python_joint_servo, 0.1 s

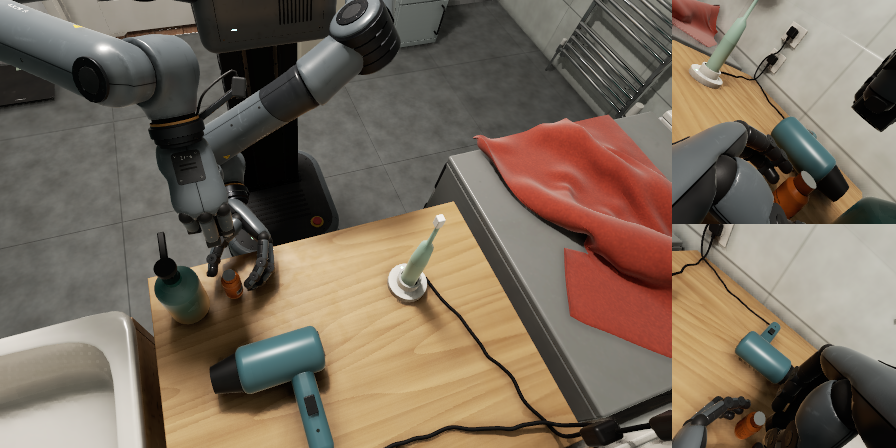R joints 81 85 -68 113 -104 67 -129, 548 -186 171, 0 0 -100, 100 1 0, 17, tips 17 28 123, 25 60 124, 6 62 125, -14 43 57. L joints 96 -1 -105 77 -158 89 26, 575 -187 46, 79 -56 -23, -57 -82 3, 50, tips 17 -12 124, 26 -79 125, 6 -79 125, -15 -79 121. Torso joints 604. Camera 885 -158 699, -47 22 -85, 32 95 8
right.servo_j([1.410, 1.480, -1.187, 1.966, -1.811, 1.162, -2.252])
right.gripper.move(0.017)
right.move_thumb(0.017, 0.028, 0.123)
right.move_index(0.025, 0.060, 0.124)
right.move_middle(0.006, 0.062, 0.125)
right.move_ring(-0.014, 0.043, 0.057)
left.servo_j([1.682, -0.013, -1.829, 1.340, -2.759, 1.546, 0.446])
left.gripper.move(0.050)
left.move_thumb(0.017, -0.012, 0.124)
left.move_index(0.026, -0.079, 0.125)
left.move_middle(0.006, -0.079, 0.125)
left.move_ring(-0.015, -0.079, 0.121)
torso.move(0.604)

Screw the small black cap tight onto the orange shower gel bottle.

right.servo_j([1.407, 1.479, -1.191, 1.968, -1.815, 1.157, -2.249])
right.gripper.move(0.002)
right.move_thumb(0.018, 0.039, 0.121)
right.move_index(0.025, 0.057, 0.123)
right.move_middle(0.006, 0.054, 0.122)
right.move_ring(-0.013, 0.043, 0.057)
left.servo_j([1.688, -0.036, -1.848, 1.299, -2.740, 1.520, 0.451])
left.gripper.move(0.042)
left.move_thumb(0.017, -0.016, 0.124)
left.move_index(0.025, -0.073, 0.125)
left.move_middle(0.006, -0.073, 0.125)
left.move_ring(-0.015, -0.074, 0.121)
torso.move(0.606)
